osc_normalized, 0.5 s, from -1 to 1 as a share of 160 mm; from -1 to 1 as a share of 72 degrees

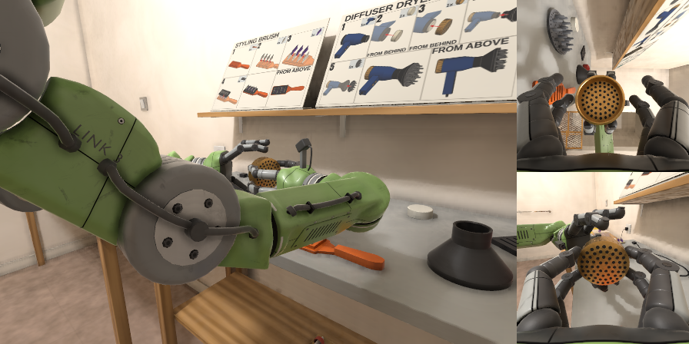R 487 -31 141, 31 95 1, 95 -31 0, 60, tips 19 -37 146, 18 39 146, -18 39 146, -18 -38 146. L 504 -10 144, 40 -92 0, 0 0 100, 114, tips 18 64 146, 18 -66 147, -18 -56 148, -18 53 150. Base. Camera -17 -416 293, 76 61 -22, 62 -78 -4

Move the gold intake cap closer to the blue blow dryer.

[0.000, -0.002, 0.001, 0.000, 0.000, 0.000, 0.29, 0.000, 0.000, 0.000, 0.000, 0.000, 0.000, 0.000, 0.000, 0.000, 0.000, 0.000, 0.000, 0.001, 0.003, 0.001, 0.000, 0.000, 0.000, -0.70, 0.000, -0.013, 0.000, 0.000, 0.019, 0.000, 0.000, -0.015, -0.006, 0.000, 0.014, -0.013, 0.000, 0.000, 0.000]
